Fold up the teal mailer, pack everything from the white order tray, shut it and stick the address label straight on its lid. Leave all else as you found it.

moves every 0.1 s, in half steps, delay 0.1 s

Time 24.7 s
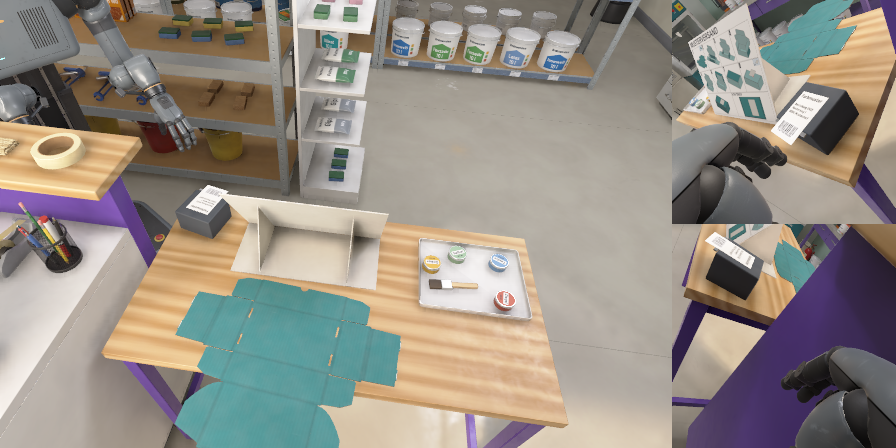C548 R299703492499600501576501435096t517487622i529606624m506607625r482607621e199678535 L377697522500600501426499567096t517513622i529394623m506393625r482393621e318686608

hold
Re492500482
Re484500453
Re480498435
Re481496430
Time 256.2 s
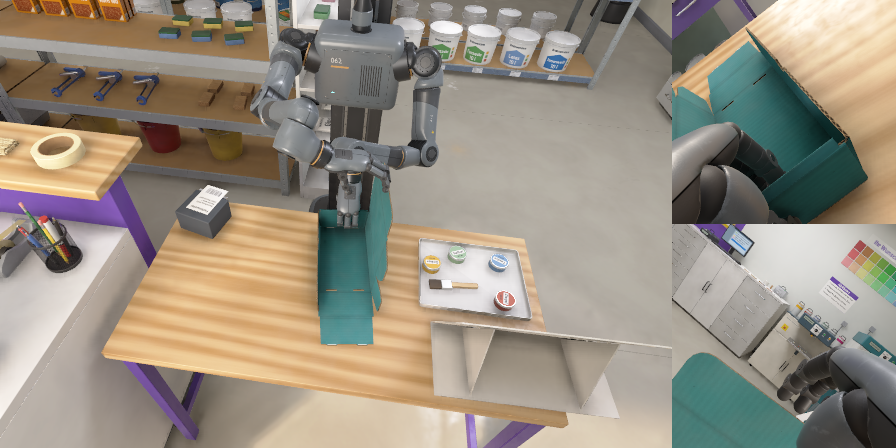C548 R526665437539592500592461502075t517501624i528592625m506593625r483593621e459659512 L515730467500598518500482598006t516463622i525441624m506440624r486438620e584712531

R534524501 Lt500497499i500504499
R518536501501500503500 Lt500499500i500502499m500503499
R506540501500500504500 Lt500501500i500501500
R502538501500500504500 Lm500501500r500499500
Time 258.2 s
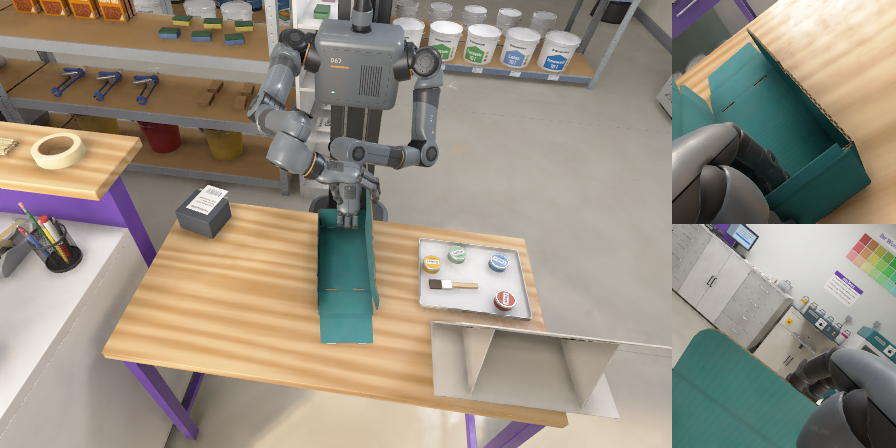C548 R519675437536593500593464502075t517501624i528592625m506593625r483593621e456664513 L515729467500598518500482598012t516468624i525440625m506440625r486435621e584712531

R496500500
hold
Lr500499500
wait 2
Lt501495498i500502499
Lt501488496i500506498m500503499r500501500
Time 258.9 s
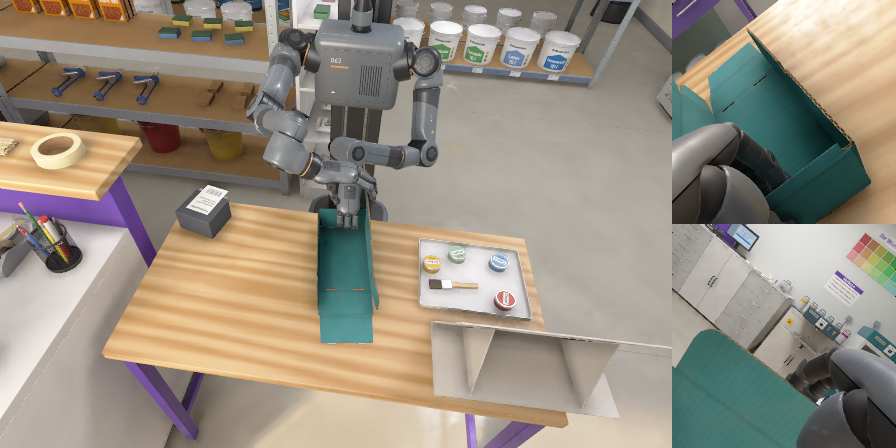C548 R518675437536593501593464502075t517501624i528592625m506593625r483593621e455665514 L514729467500598518500482598012t516468624i525440624m506440625r486433621e584712531

Lt502480493i499510497m500505498r500502500
Lt503475490i499513495m500508496r500503499
Li499513495
Lt503480492m500508496r500502500
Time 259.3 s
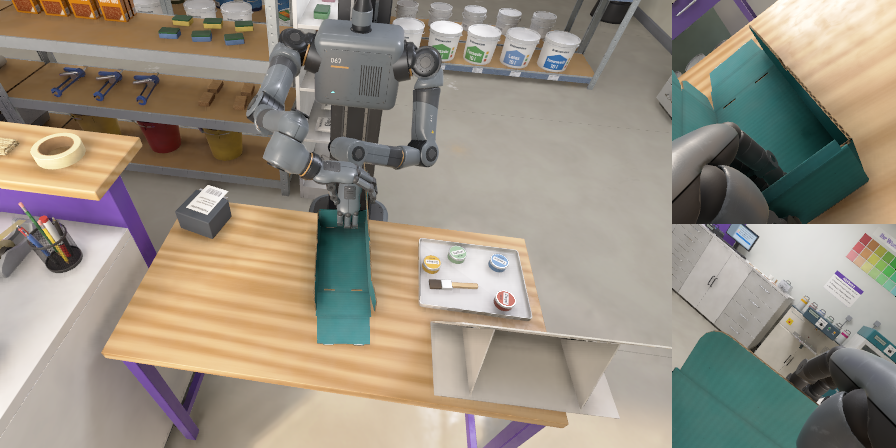C548 R517675437536593501593464502075t517501624i528592625m506593625r483593621e455665514 L514730467500598518500482598005t516463622i525442624m506441624r486435620e584712531

hold
Lt503481493
Lt503482493i499511496r500501500
L500500500503500499500t502483494m500507497r500502500
L500502500507500500500t502484494i499510496
L498504499512500500500t502485494
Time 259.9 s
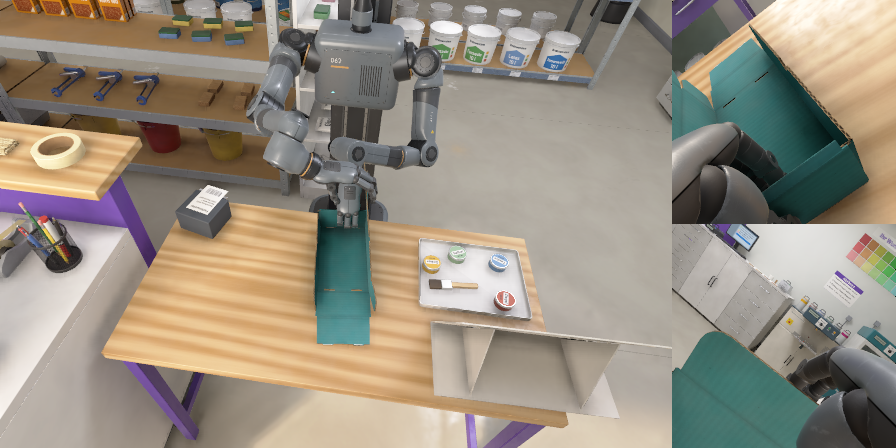C548 R518675437536593501593464502075t517501624i528592625m506593625r483593621e455665514 L514730467500598519500481598005t516463622i524442624m506441624r486438620e584712531

L498506499514500499500t502485495i499509497r500501500e495490488
L498508499514500499500r500501500e501486482
L501510498514500499500e503488483
L500512500513500501500e503492488
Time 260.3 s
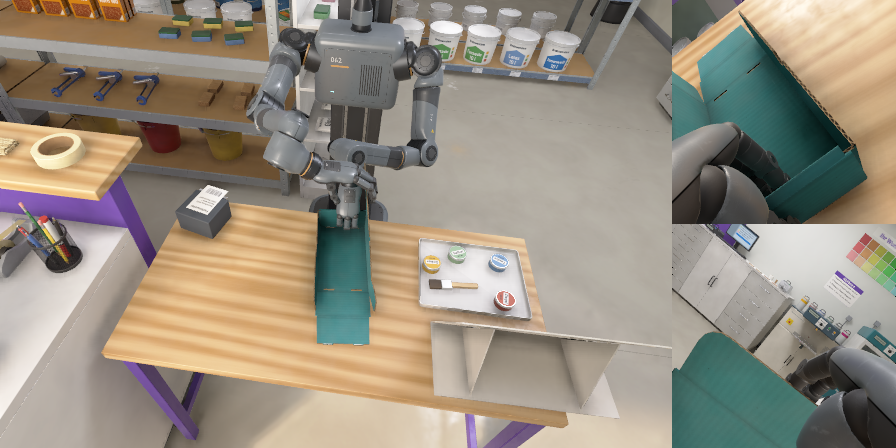C548 R518675438536593500593464502075t517501624i528592625m506593625r483593621e455664514 L514730467501596529499471596005t516464623i524443624m506442624r486439620e582710528

hold
L501510503t502484495i500507498m500505498r500501500
hold
Li500506498
Lt502485495r500501500
hold
R503500499 Lt503479491i499510496m500507497r500502500
R514498499 Lt504471487i499514494m500509496r500503499
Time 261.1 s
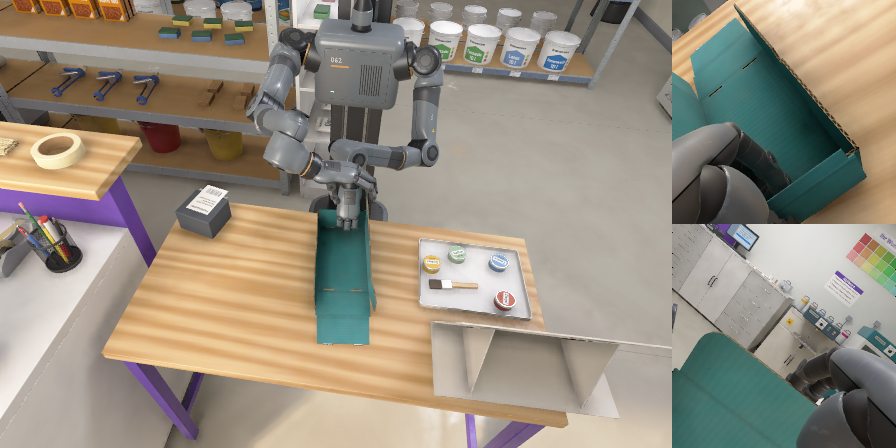C548 R518675438536593500593464502075t517501624i528592625m506593625r483593621e455665514 L514730467500595532499468595005t516465623i524443624m506442624r486441620e583708526

R523498500500502500500 Lm500510496
R525498501 Lr500503499
R525498501500502500500 Lt505471487
R526498499
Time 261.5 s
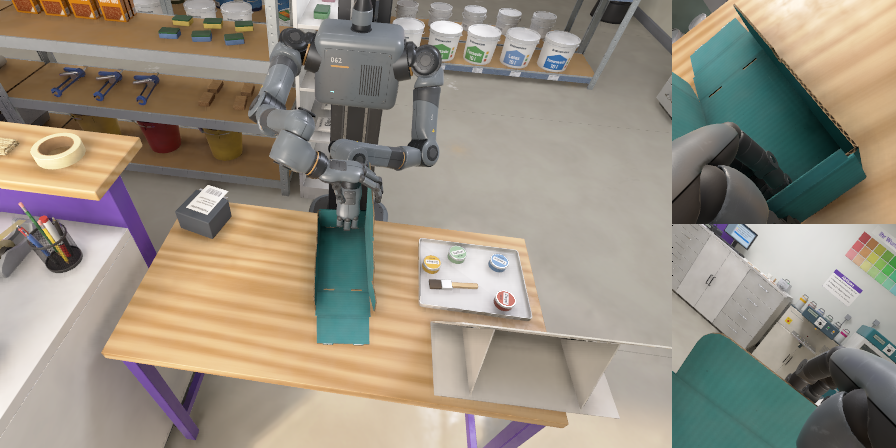C548 R522674438536593500593464501074t517501624i528592625m506593625r483593621e457665513 L514730467500595532500468595005t515464623i524444623m506442624r486442620e583708526

R523492500500502500500
R517478499
R508466498
R492464498501500503500
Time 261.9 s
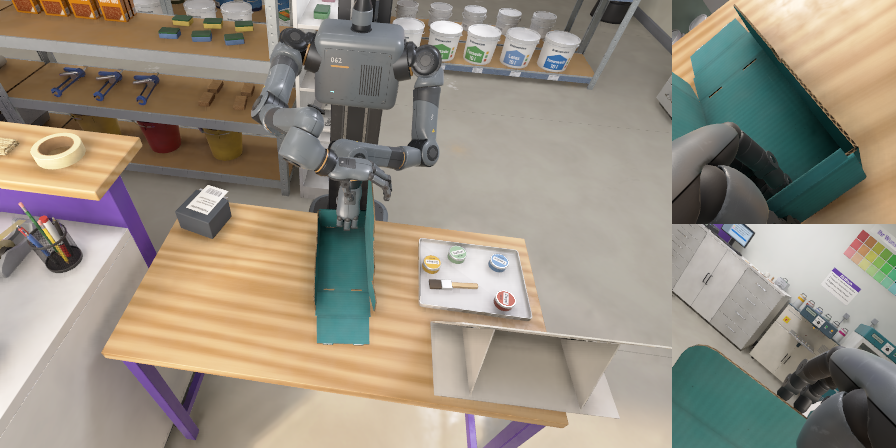C548 R527672438536593500593464500074t517501624i528592625m506593625r483593621e459664513 L514730467500595532500468595005t516464623i524444623m506442624r486442620e583708526

R470472496500500507500
R441484493499500509500e477474500
R435496492501500510500e473478503
R462502494
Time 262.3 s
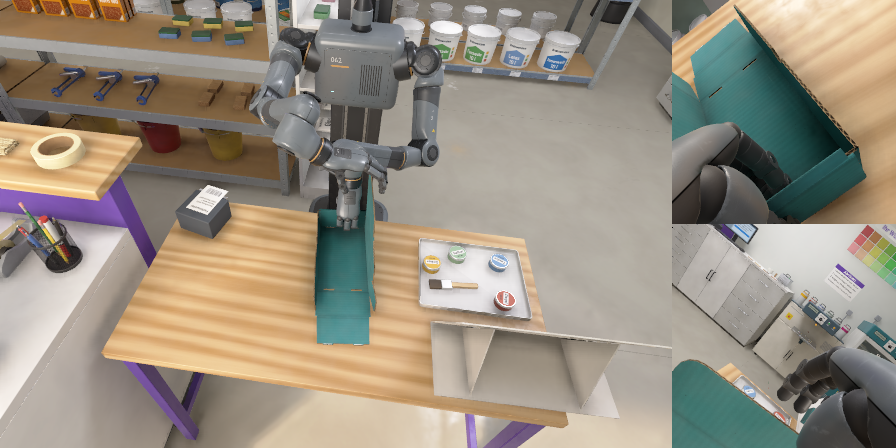C548 R520665437532595500595468500074t517501624i528592625m506593625r483593621e457658512 L514730467500595532500468595005t516464623i524444623m506442624r486442620e583708526

hold
R501500498
hold
R491514495500500504500t500503500i500495500m500496500r500496500
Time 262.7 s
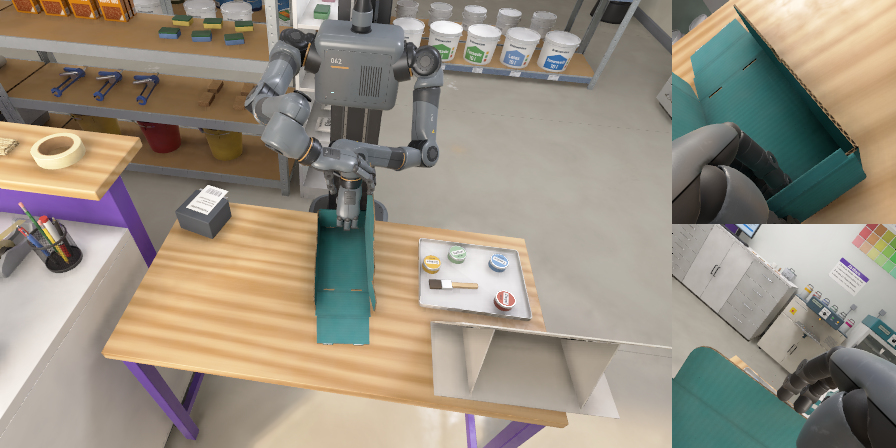C548 R515666437530596500596470500074t517501624i528592625m506593625r483593621e456657512 L514730467500595532500468595005t516464623i524444623m506442624r486442620e583709526

R478548487500500512500t500508500i499490500m500490500r501490500
R467574481500500519500t500510500i499488500m500488500r501488500 Li499513495m500511495
R459584478499500521500t500510500i499488500m500488500r501488500
R461582479499500521500t500509500i500495500m500495500r500495500
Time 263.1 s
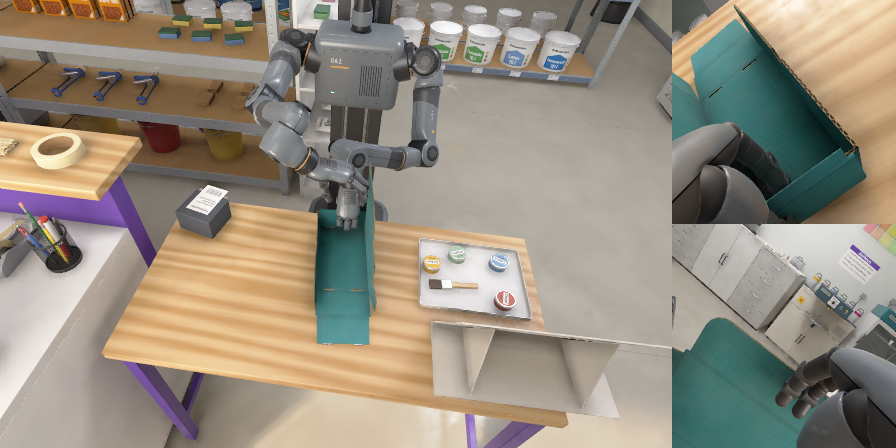C548 R511675434522598500598478500059t517508624i527583625m506584625r484584621e456657512 L514730467500595532500468595005t516464623i524444623m506442624r486442620e583709526

R467582485499500521500t500508500i500495500m500495500r500495500
R470580492500500519500t500503499i500496499
R470580496500500519500t500499500i500499500m500499500r500499500
R472578497500500519500t500500499i500499500m500499500r500499500
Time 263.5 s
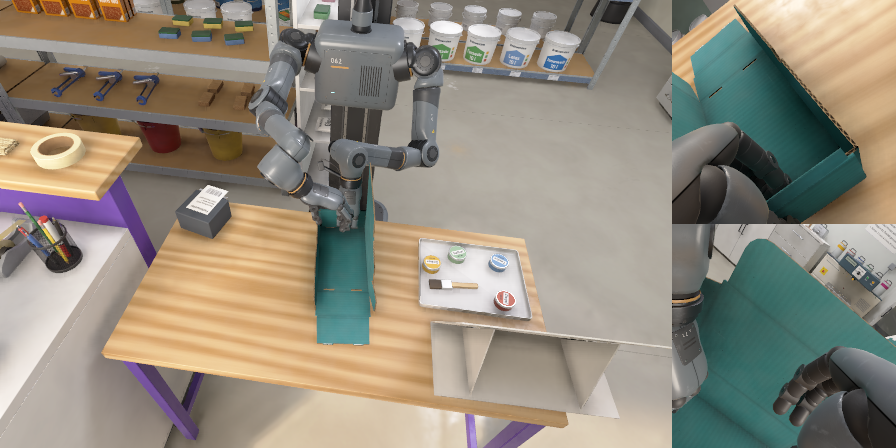C548 R503693431507600500600493500042t517517624i526575625m506577625r485577621e458660512 L514730467500595532500468595005t516464623i524444624m506442624r486442620e583709526

R470576499500500519500t500511498i500495499m500497499r500499500
R476570497500500516500t500501500i500499500m500499500
R488562497499500513500t500503500i500499500m500498500
R497558498500500512500t500497501i500503501m500501500
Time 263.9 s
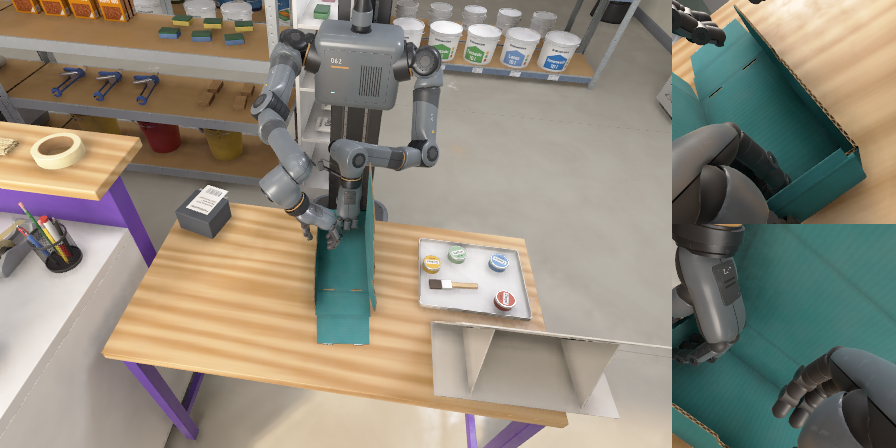C548 R496709431494600501600506500034t517522623i526572624m506575624r485576621e460664513 L514730467500595532500468595005t516464623i524444624m506442624r486442620e583709526

R500556500500500512500e517504499
R500554500500500512500
R501552498499500509500t500499500
R503544499500500507500
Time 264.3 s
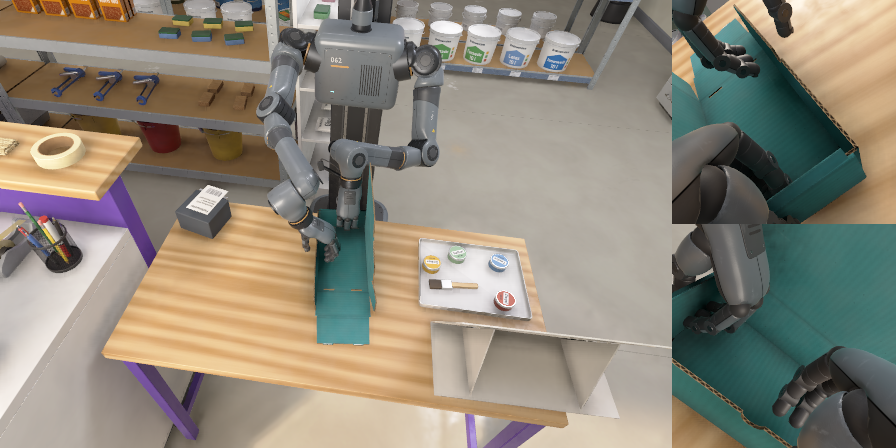C548 R495722431485599501599515500039t517519624i526574625m506575624r485575621e464665513 L514730467500595532500468595005t516464623i524444624m506442624r486442620e583708526

R501524498500500504500
hold
hold
hold
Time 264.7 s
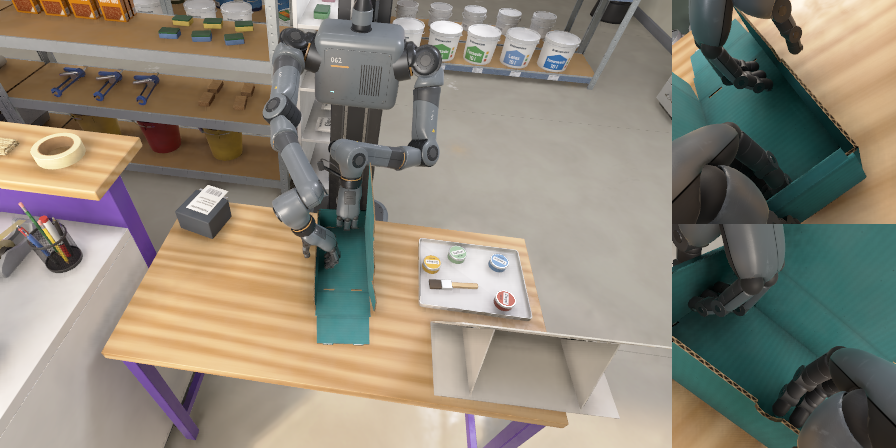C548 R495728431481598501598519500040t517519623i526575625m506576624r485575621e468666512 L514730467500595532500468595005t516464623i524444624m506442624r486442620e583708526

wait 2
R501502498
hold
R501500498
hold
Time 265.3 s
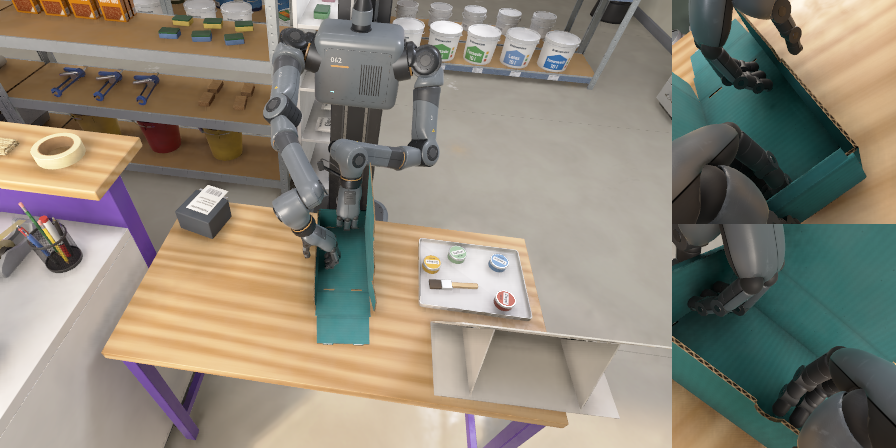C548 R495728431481598501598519500040t517519623i526575625m506576624r485575621e468666512 L514730467500595532500468595005t516464623i524444624m506442624r486442620e583708526

Lt505472487i499512495m500512494
R501500498501500503500t500504500i500495500m500496500r500495500
R503500499499500509500t500505500
R504500500499500513500i499494500m500496500r500495500
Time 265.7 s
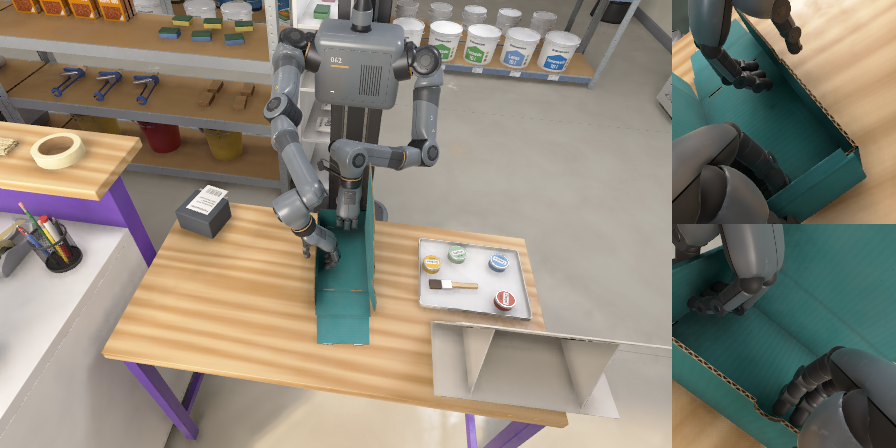C548 R495728431481598501598519500038t517519623i526574625m506575624r485574621e469665512 L514730467500595532500468595005t516464623i524444623m506442623r486442620e583708526

R504500500501500514500t500504500i499494500m500496500r500495500
R507498500501500514500t500504500i499494500m500496500r500495500
R504500500500500516500i499494500m500496500r500495500
R504502500501500514500t500504500i499494500m500496500r500495500
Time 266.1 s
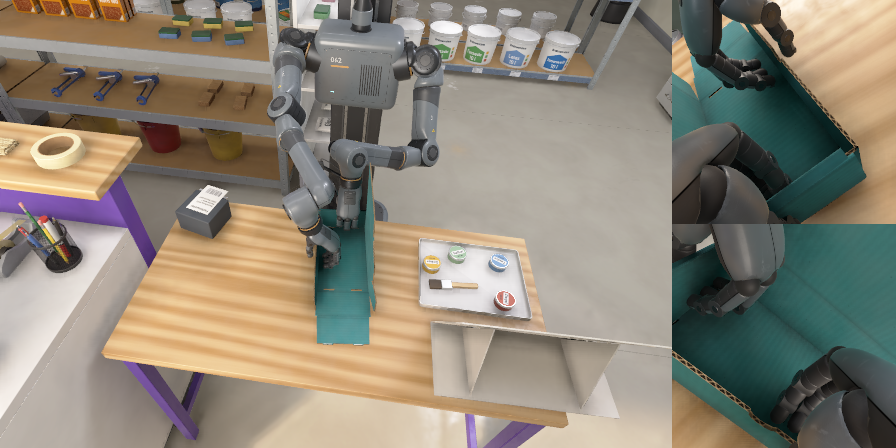C548 R496727431470596501596530500026t517525624i525566625m506569624r486568621e472665512 L514730467500595532500468595005t516464623i524444623m506442623r486442620e583708526

Rt500504500i499494500m500496500r500495500
R501500498t500504500i499494499m500496500r500495500
Rt500499500i499494499m500496500r500495500
Ri499494500m500496500r500495500
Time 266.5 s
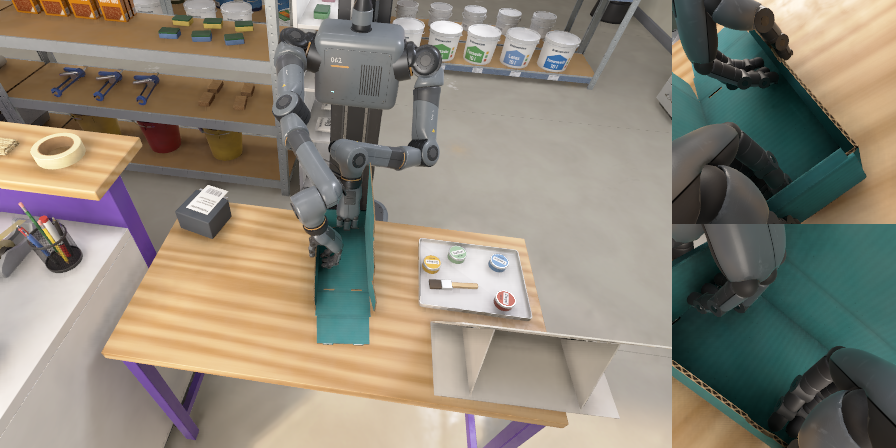C548 R497727431464593501593536500016t517528624i525559625m506564624r486562621e475663512 L514730467500595532500468595005t516464623i524444623m506442623r486442620e583708526

Rm500496500r500495500
Ri500496500m500496500r500494500
Rm500495500r500494500
Rm500495500
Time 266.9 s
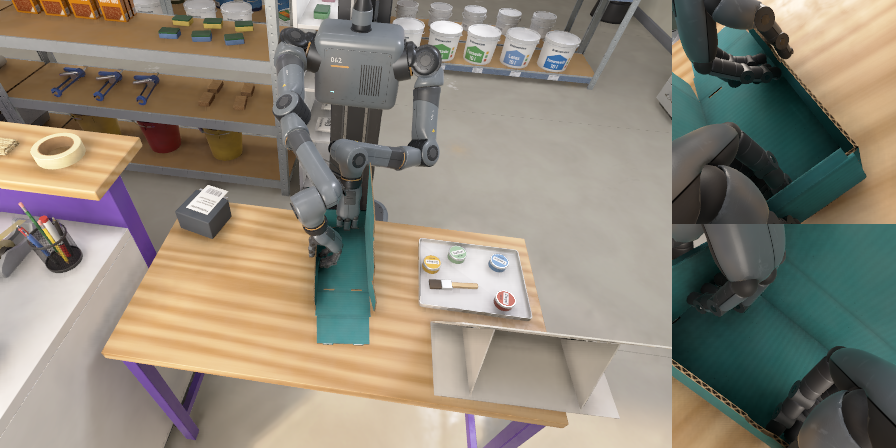C548 R497727431464593501593536500013t517527624i524553625m506560624r487555621e475663512 L514730467500595532500468595005t516464623i524444623m506442623r486442620e583708526

Rm500495500
Rm500495500 L501510503t505479491i500508497m500510494r500501500
Rt500508499i500497499m500499500r500497500 Lt504484494i500505498m500508496r499500500
Rt502520495i499490496m500497498 L502512501t503488496i500503499m500506497
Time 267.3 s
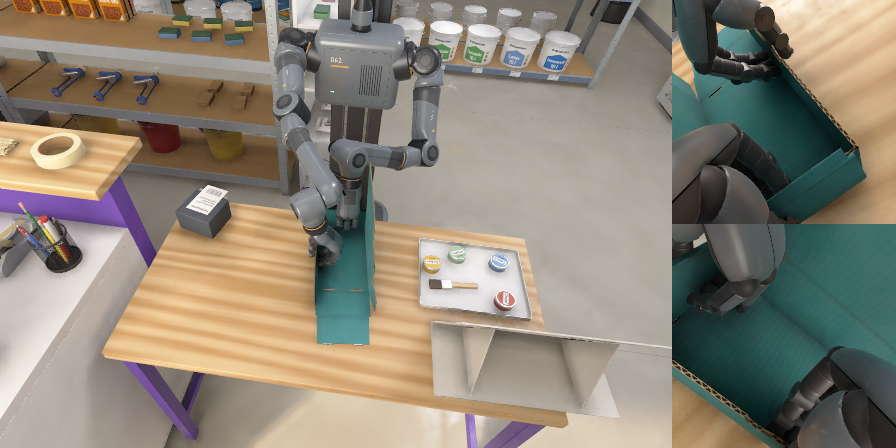C548 R497727431464593501593536500010t517526624i524552625m506554625r487551621e475663512 L514730467500595532500468595005t516464623i524444623m506442623r486442620e583708526

Rt503531489i499483492m500495496 L502512501504500498500t503490497m500505498
Rt504530487i498481490m500494496r501493497 Lt503490498m500504499r499499500
Rt503528488i498479490m500493496r501491496 L501512503
Ri498479490 L501512503t502488496
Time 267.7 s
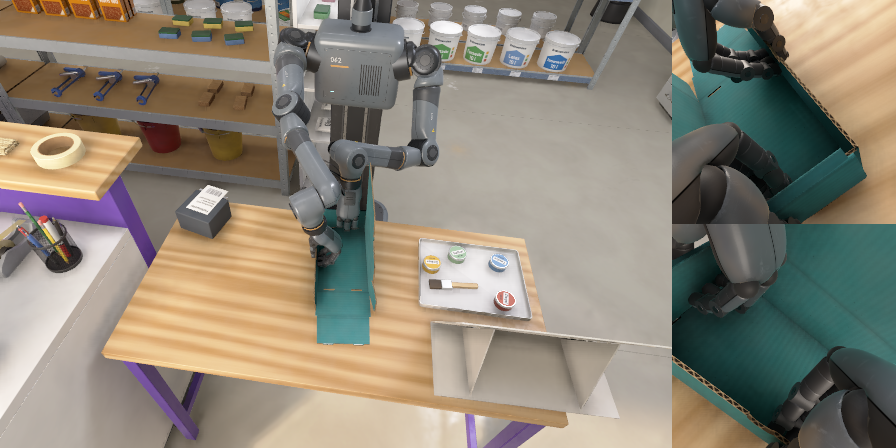C548 R496727431466594501594534500000t517535622i524551624m506552623r487550622e475663512 L514731467501595532500468595006t517466623i524443623m506443623r486442620e583708526

Rm500493497 L501512503t501488496
L501512503t501490497
hold
Lt501488496
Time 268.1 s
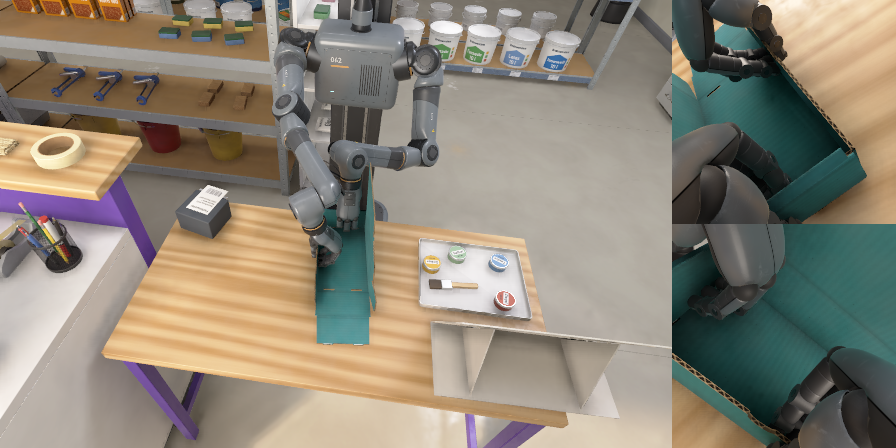C548 R497727431466594501594534501000t517534622i524550624m506551623r487549622e475663512 L514731467501595533500467595006t517466623i524443623m506443623r486441620e583708526

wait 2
R500494500t502514496i499489496m500497499r500496498
R499486502t500499500i500499500m500499500r500499500
R499484502i500501500m500501500r500501500 Lt501487496
R499482502t500499500i500503500m500502500r500502500
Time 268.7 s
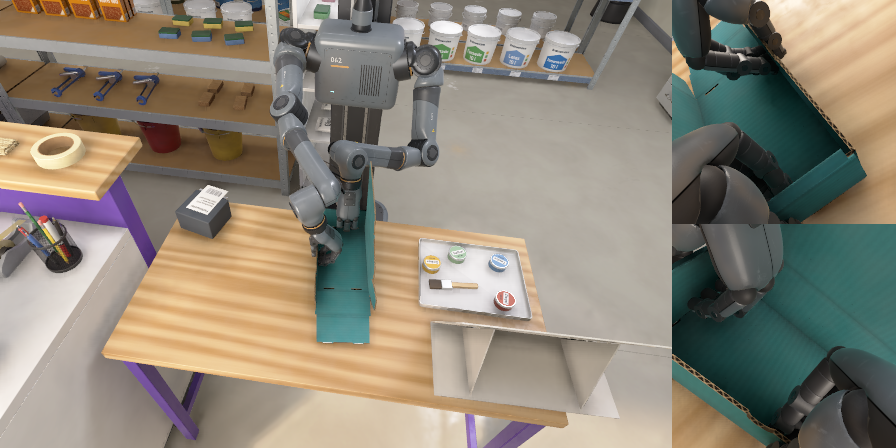C548 R497726431466594501594534501001t517533623i524550625m506551623r487550622e472664512 L514731467501595533500467595006t516466623i524444623m506443623r486441620e583708526

R499478502502500501500t500499499i500502499m500503499r500503500 Lt501486496
R498478508505500496500t500498500i501506501m500503500r500503500 Lt501486496i500504499
R491472520510502487500t500491500i501513499m500512501r499510500 Li500504499
R483466529514504480500t500486501i502521499m500513501r498521500 Lt501487496i500504499
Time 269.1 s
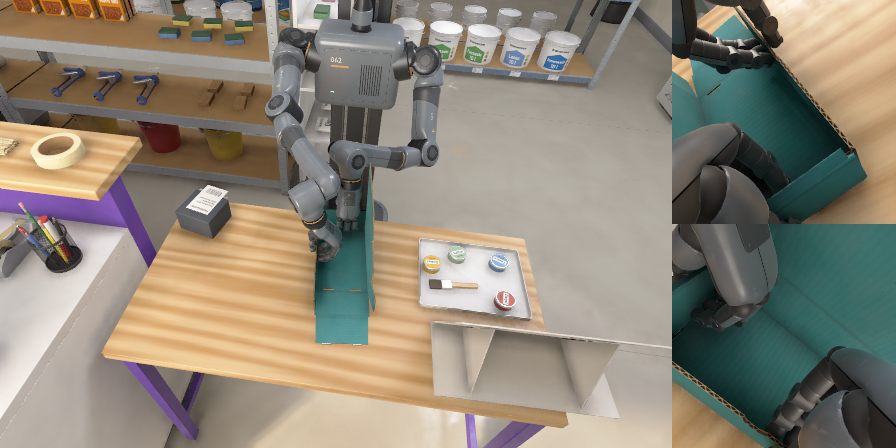C548 R496721432466594502594534501006t517531622i524553625m506554623r487553622e469664512 L514731467501595533500467595006t516465623i524443623m506443623r486441620e583708526

R477464531516504477500t500486501i502516499m500517501r498523500 Lt501488497
R480464530518504478500t500492501i501512500m500513501r499514499 Lt501489497i500503499
R481462528518502478500t500498501 Li500503499
R482464527518502478500t500502500 Lt501490497
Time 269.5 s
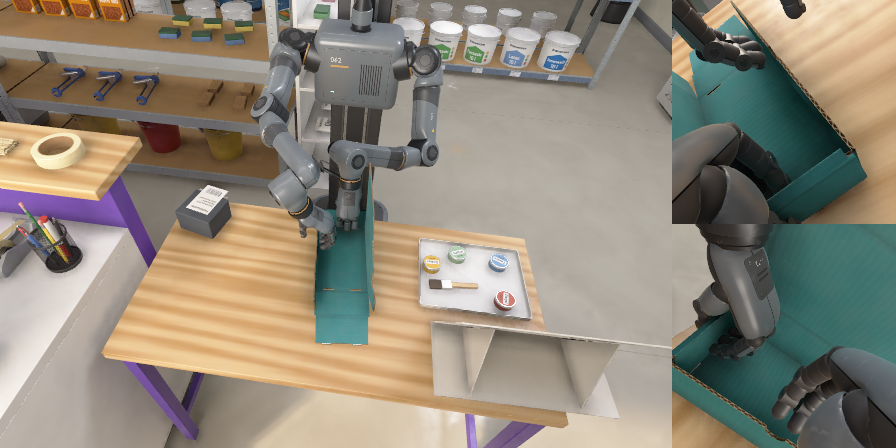C548 R493713439482597513598518501039t517516623i526572624m506571624r485575622e458666514 L514731467501595533500467595006t516466623i524443623m506443623r486441620e583708526

R488478516511502486500 Li500502499m500503499
Lt500491497
hold
Lt500490497
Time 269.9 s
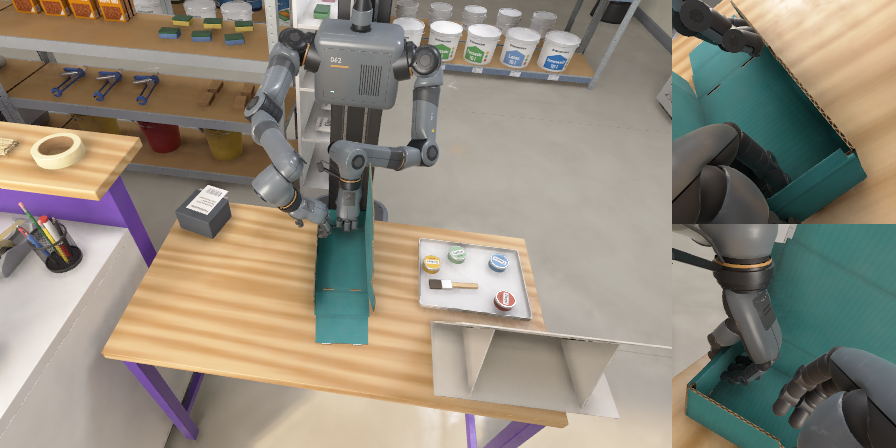C548 R490708443492598521600508501040t517518624i526575625m506575625r485575621e454667515 L514731467501595533500467595006t516466623i524443623m506443623r486441620e583708526

Ri500501500 Lt501488496i500503499
Rt515505501i501511500m500505501r500501500
Rt541527493i503532496m500518503r499512501
Rt552548478i505553484m500552496r497529500 Lm500504499
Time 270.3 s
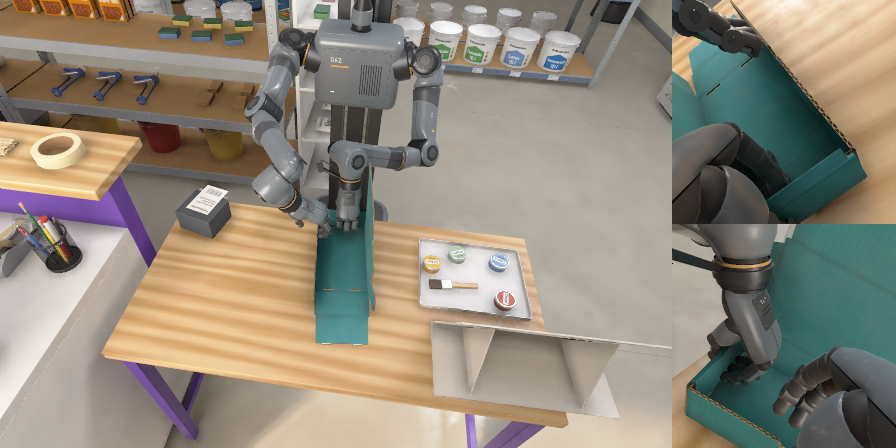C548 R491708443492597521600508501041t520519624i526577625m506576625r485575621e454667515 L514731467501594533500467594006t516465623i524443623m506443623r486441620e583708526

Rt537563461i505550478m500568480r495556485
Rt501563456i504535477m500554476r495551480
Rt484542470m500527481r496536478
Rt490516489i500504496m500505495r499510492
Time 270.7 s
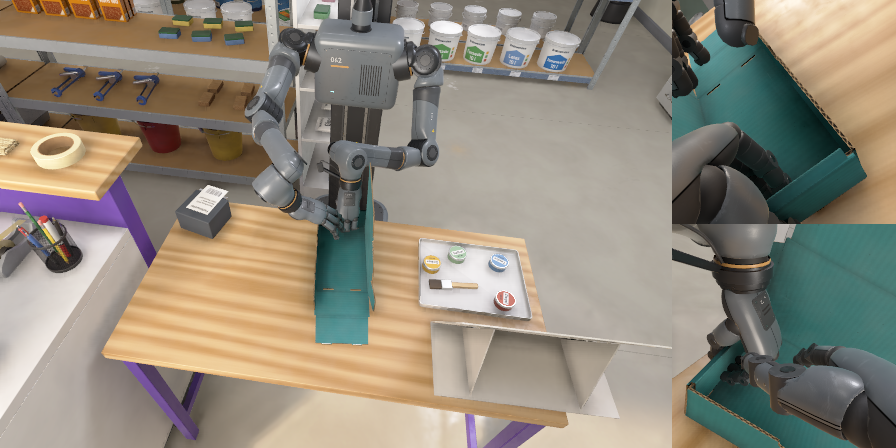C548 R491708443492597521600508501040t574582588i532635605m506643611r480627611e454667515 L514731467501594533500467594006t516465623i524443623m506443623r486441620e583708526

Rt494502501i499496504m500490508r500500501
Rt496492510i499488511m500445522r502477515
Rt488486515i497477517m500403498r507425511
Rt479481515m500407457r508403473
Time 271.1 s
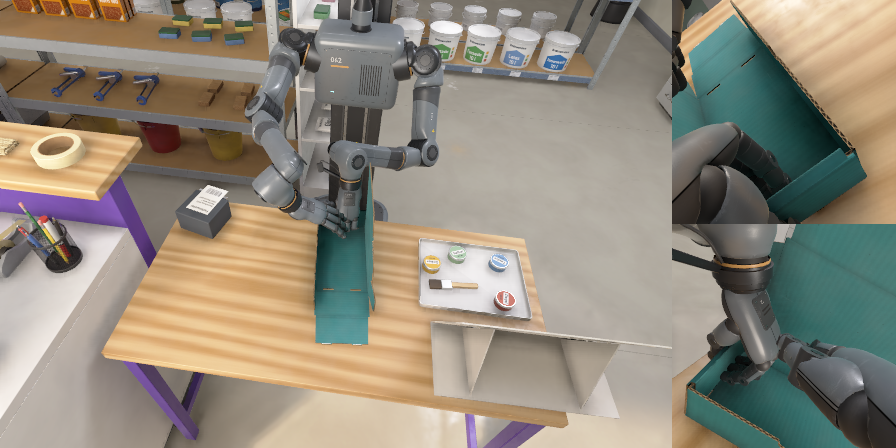C548 R491708443492597521600508501019t560598579i532635604m506633618r479634607e454667515 L514731467501594533500467594006t516465623i524443623m506443623r486441620e583708526

Rt480485512m500445443r505427442
Rt487492504i499492504
Rt495495501i499493503
Rt497497500m500500493r500501493
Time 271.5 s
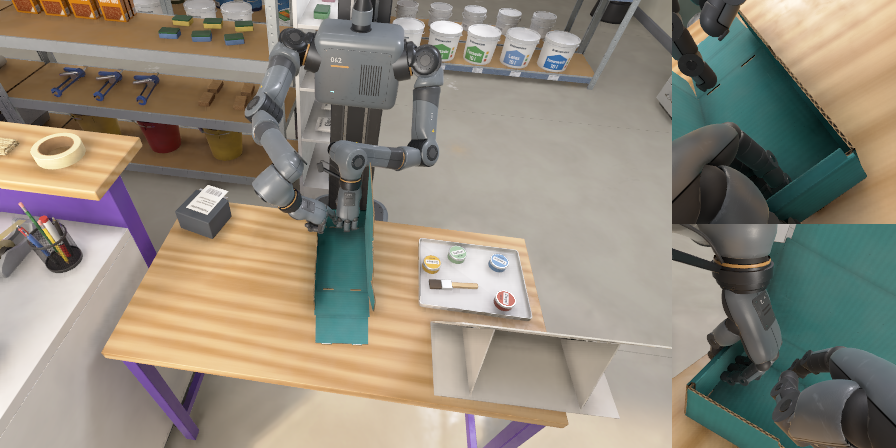C548 R491708443492597521600508501000t538580595i530615618m506540572r487537566e454667515 L514731467501594533500467594006t516465623i524443623m506443623r486441620e583708526

R498502503503500499500t498498500m500501495 Lt500487496
R483502520508502498500 Lt500486496i500504500
R466504538516502496500
R459508546519500495500 Li500504499
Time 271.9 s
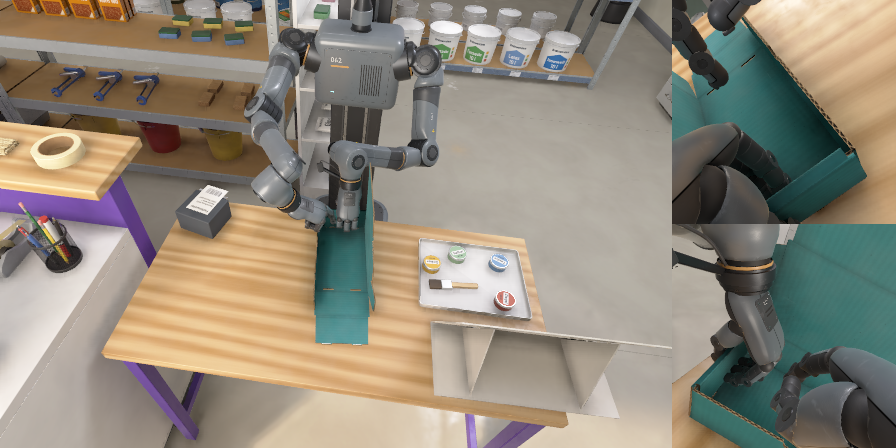C548 R489708445493597524600507500000t536577595i530610620m506540565r487538559e452668516 L514731467501594533500467594006t516465623i524443623m506443623r486441620e583708526

R464510546516502496500e459520522 Lt501488496
R486510540511502497500e463520523 Lt500490497i500503499
R504510533507500500500e477522519 Lt500491497m500503499
R510512529 Lt500492498
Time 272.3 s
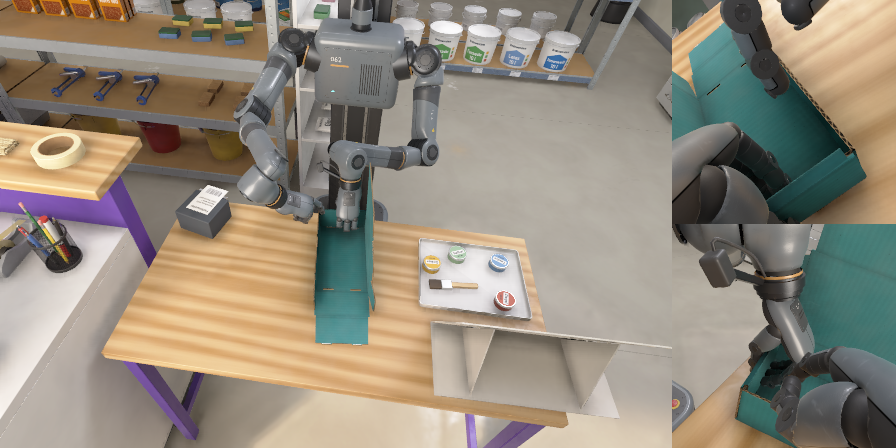C548 R482710455496594534600504500000t535577595i530610620m506540565r487538559e444673521 L514731467501594533500467594006t515465623i524443624m506442623r486441620e583708526

R509512528504500500500
R509512528
R510512527504500498500 Li500502499m500502500
R506508517
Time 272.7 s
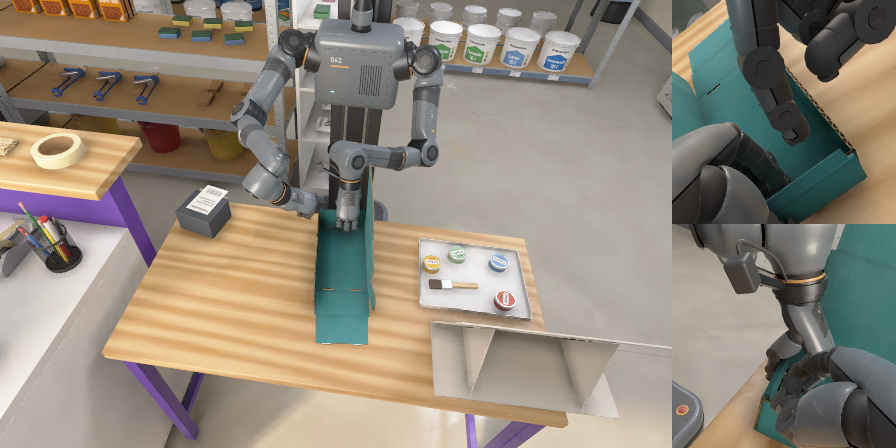C548 R485712462496593537600505500000t535577595i530610620m506540565r487538559e440678525 L514731467501594533500467594007t515466623i524443624m506443623r486441620e583708526

Lt501492498
hold
R501500498
hold
R501504498
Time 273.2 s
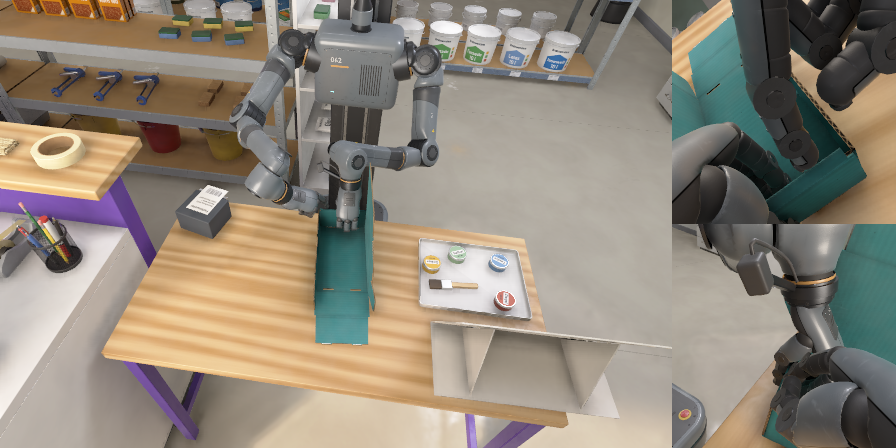C548 R485713464497593538600504500000t535577595i530610620m506540565r487538559e439680526 L514731467501594533500467594007t515466623i524443624m506442623r486441620e583708526

R499510497
R499512497
R501512498
R500510500
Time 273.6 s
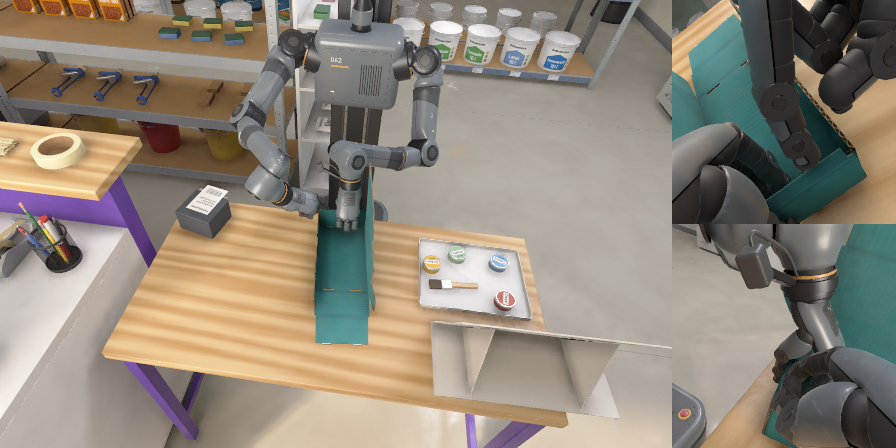C548 R485715464497593538600503500000t535577595i530610620m506540565r487538559e439680526 L514731467501594533500467594007t515466623i524443624m506442623r486441620e583708526

R500510500
R500510500
R501510498
Ri500499501
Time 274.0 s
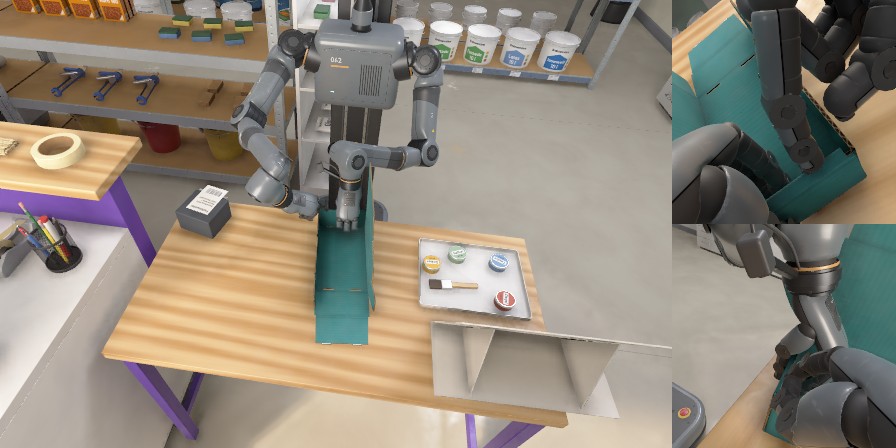C548 R485717464497593538600503500000t535577595i530610620m506540565r487538559e440681526 L514731467501594533500467594007t515466623i524443624m506442623r486441620e583708526

hold
hold
R500510500
R500514500
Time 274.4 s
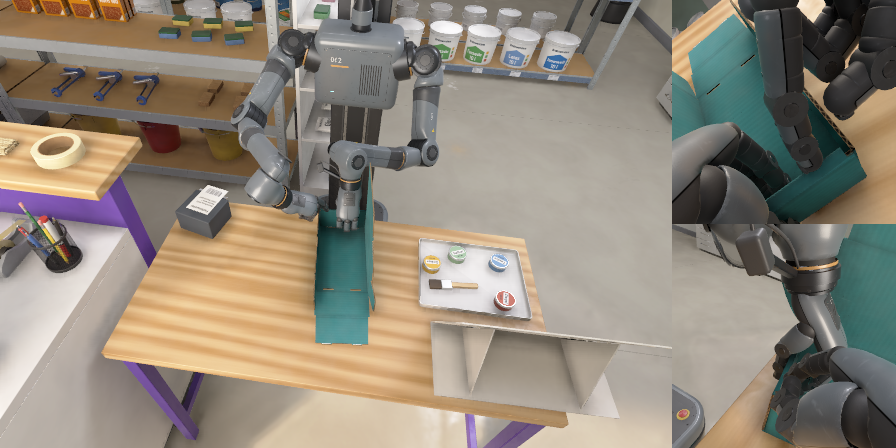C548 R485717464498593538600502500000t535577595i530611620m506540565r487538559e440681526 L514731467501594533500467594007t515466623i524443624m506442624r486441620e583708526

R502514501
Ri500497501
hold
hold
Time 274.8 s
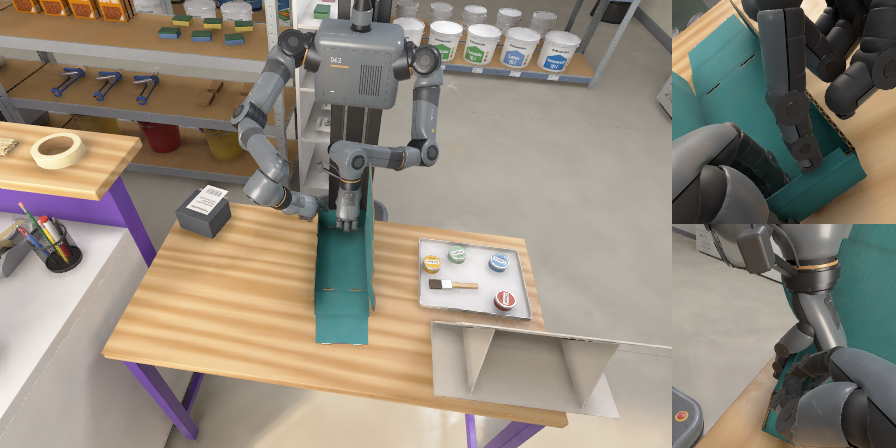C548 R485717464499593538600501500000t535577595i530611620m506540565r487538559e440681526 L514731467501594533500467594007t515466623i524443624m506442624r486441620e583708526

R501498498499500506500i500497501
R498486496496500507500i500496502
R497476494
R496470491494500503500i500501500
R497470473487500502500i500502499
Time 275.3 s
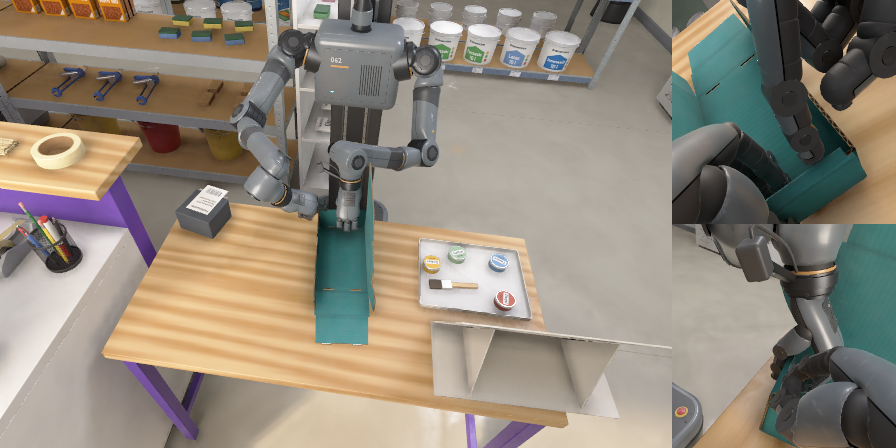C548 R485715463497593536600503500000t535577595i529608622m506540565r487538559e439680526 L514731467501594533500467594007t515466623i524443624m506442624r486441620e583708526

R497472454483500501500
R499472443478498501500
R498474441477500500500
R495476441477500500500
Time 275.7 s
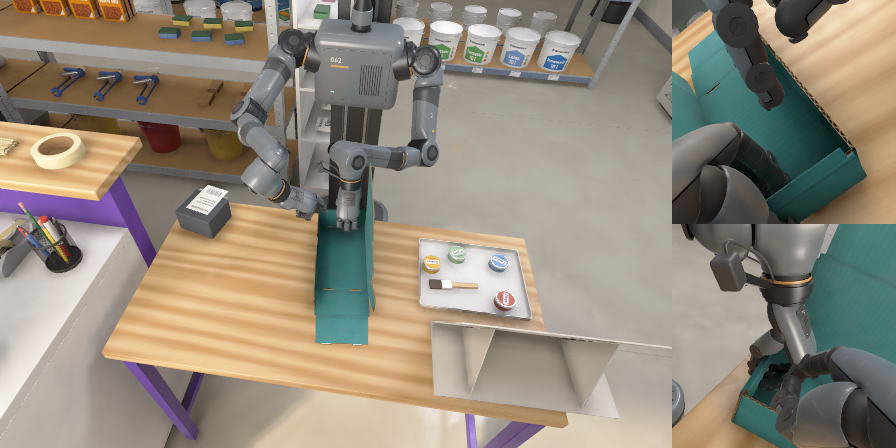C548 R484709454496597524600504500000t535577595i529610621m506540565r487538559e441675523 L514731467501594533500467594007t515466623i524443624m506442624r486441620e583708526

R495478446477500500500
R497486466485500503500
R500496488495500501500
hold
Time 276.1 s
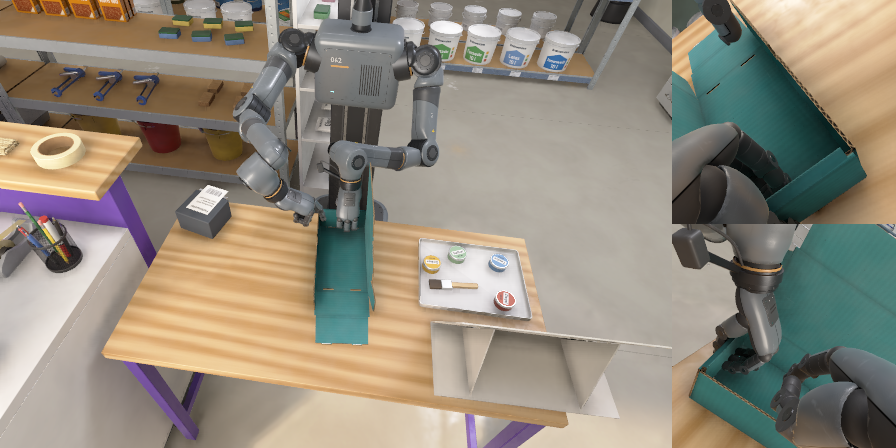C548 R483704443495599510600505499000t535577595i530610621m506540565r487538559e444670519 L514731467501594533500467594007t515466623i524443624m506442624r486441620e583708526

hold
L503500499t501494498
L504496498t500498500i500501500m500501500
Lt500501500i500499500m500499500r500499500
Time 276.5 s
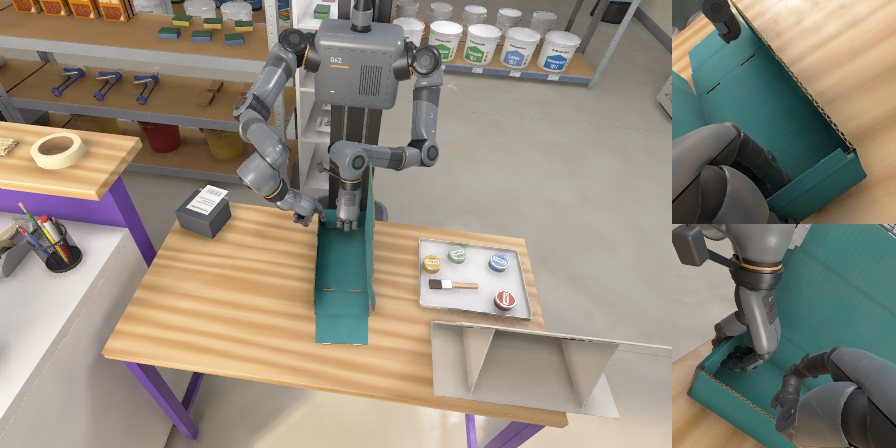C548 R483704443495599509600505499000t535577595i530610621m506540565r487538559e444670519 L515731467501594533499467594007t515466623i524443624m506442624r486441620e583708526

Lt500501500r500498500
R499500502 L500498500t500501500i500498500m500498500r500497500
Lt500502500i500497500m500497500r500497500
Lt500506500i501493500m500493500r499494500
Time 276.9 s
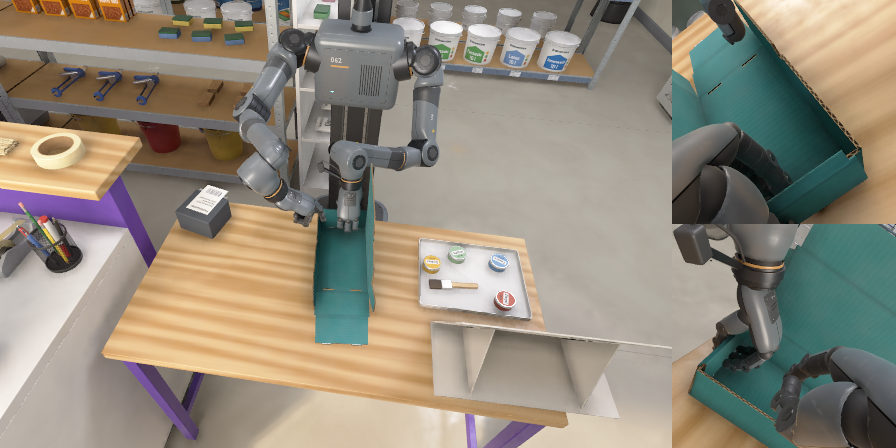C548 R483704443495599509600505499000t535577595i530610621m506540565r487538559e444670519 L515731467501594533499467594011t515468623i525441624m506440624r486439620e583708526

Lt501513499i501486500m500486500r499489501
Lt502519499i502479500m500485500r499486501
Lt502513500i502481500m500483500
Lt501505500i501494500m500487499
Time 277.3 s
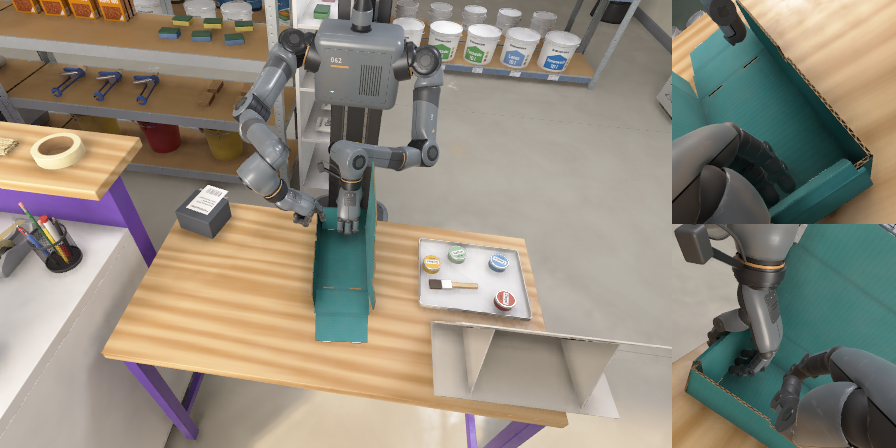C548 R483704443495599509600505499000t535577595i530610621m506540565r487538559e444670519 L515731467501594533499467594042t516483623i526423624m506425624r485426621e583708526

Lt500499501i500502501m500492500r500498500
Lm500502501r500499500
Lm500506501r500499500
Lt500495500i500503500m500502501
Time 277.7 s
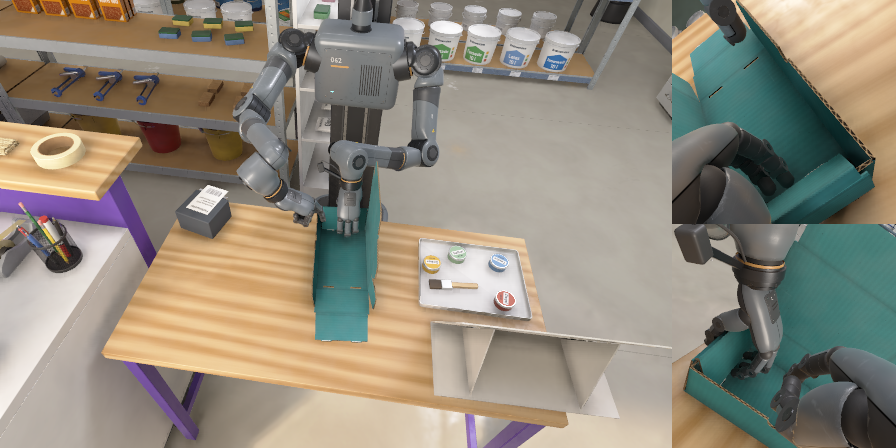C548 R483704443495599509600505499000t535577595i530610621m506540565r487538559e444670519 L515731467501594533500467594049t517485624i526421625m506417624r485423621e583708526

Lt500499500i500501500m500505500
Lm500505500
Lt500501500
Lt500497500i500502500m500499500
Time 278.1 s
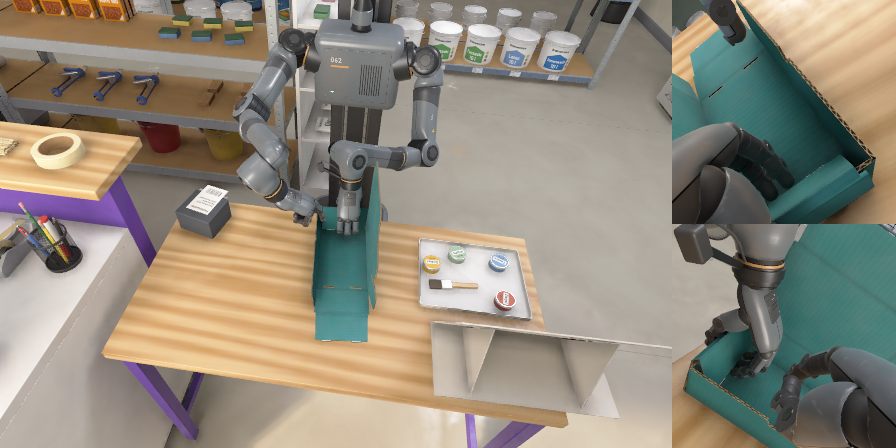C548 R483704443495599509600505499000t535577595i530610621m506540565r487538559e444670519 L515731467501594533500467594045t517484624i526422625m506422625r485422621e583708526

Lt501491499i500505500m500500499r500501500
Lt501486498i499507499m500501499r500502500
Li500507499m500503499
Lt500490498i499508498m500505499r500502500
